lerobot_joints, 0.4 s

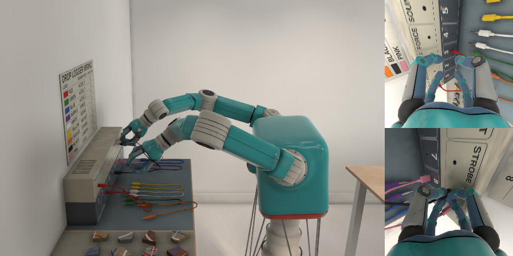R joints 109 32 -83 67 -113 64 -79, 704 -60 134, 72 4 -69, 58 -58 57, 3, tips 0 -14 120, 6 0 116, 0 2 115, -17 0 122. L joints 123 60 -104 113 -118 68 -39, 588 195 137, 76 11 -64, -35 -76 -55, 35, tips 0 24 123, 24 0 123, 0 -25 123, -24 0 123. Torso joints 278. Base. Camera 237 1364 650, 11 -95 -29, -99 -12 2
{"right_j1.pos": 108.8, "right_j2.pos": 31.9, "right_j3.pos": -83.2, "right_j4.pos": 66.7, "right_j5.pos": -113.3, "right_j6.pos": 64.3, "right_j7.pos": -79.2, "right_grip.pos": 2, "right_thumb_x.pos": 0.0, "right_thumb_y.pos": -13.9, "right_thumb_z.pos": 120.4, "right_index_x.pos": 6.2, "right_index_y.pos": 0.0, "right_index_z.pos": 115.9, "right_middle_x.pos": 0.0, "right_middle_y.pos": 2.4, "right_middle_z.pos": 115.4, "right_ring_x.pos": -17.0, "right_ring_y.pos": 0.0, "right_ring_z.pos": 121.9, "left_j1.pos": 122.7, "left_j2.pos": 59.9, "left_j3.pos": -103.6, "left_j4.pos": 112.6, "left_j5.pos": -117.9, "left_j6.pos": 67.8, "left_j7.pos": -38.8, "left_grip.pos": 28, "left_thumb_x.pos": 0.0, "left_thumb_y.pos": 24.1, "left_thumb_z.pos": 122.8, "left_index_x.pos": 24.4, "left_index_y.pos": 0.0, "left_index_z.pos": 123.3, "left_middle_x.pos": 0.0, "left_middle_y.pos": -24.6, "left_middle_z.pos": 123.3, "left_ring_x.pos": -24.2, "left_ring_y.pos": 0.0, "left_ring_z.pos": 123.3, "t1.pos": 277.6, "forward.pos": 0.0, "left.pos": 0.0, "turn_left.pos": 0.0}

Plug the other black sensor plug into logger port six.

{"right_j1.pos": 108.7, "right_j2.pos": 29.3, "right_j3.pos": -83.5, "right_j4.pos": 61.3, "right_j5.pos": -112.9, "right_j6.pos": 63.4, "right_j7.pos": -82.5, "right_grip.pos": 0, "right_thumb_x.pos": 0.0, "right_thumb_y.pos": 14.4, "right_thumb_z.pos": 98.2, "right_index_x.pos": -21.6, "right_index_y.pos": 0.0, "right_index_z.pos": 89.4, "right_middle_x.pos": 0.0, "right_middle_y.pos": -21.7, "right_middle_z.pos": 89.8, "right_ring_x.pos": 24.8, "right_ring_y.pos": 0.0, "right_ring_z.pos": 82.9, "left_j1.pos": 122.6, "left_j2.pos": 59.8, "left_j3.pos": -103.6, "left_j4.pos": 112.2, "left_j5.pos": -117.9, "left_j6.pos": 67.6, "left_j7.pos": -39.0, "left_grip.pos": 28, "left_thumb_x.pos": 0.0, "left_thumb_y.pos": 23.8, "left_thumb_z.pos": 122.8, "left_index_x.pos": 24.7, "left_index_y.pos": 0.0, "left_index_z.pos": 123.4, "left_middle_x.pos": 0.0, "left_middle_y.pos": -24.1, "left_middle_z.pos": 123.3, "left_ring_x.pos": -24.4, "left_ring_y.pos": 0.0, "left_ring_z.pos": 123.4, "t1.pos": 277.5, "forward.pos": 0.2, "left.pos": 0.0, "turn_left.pos": 0.0}
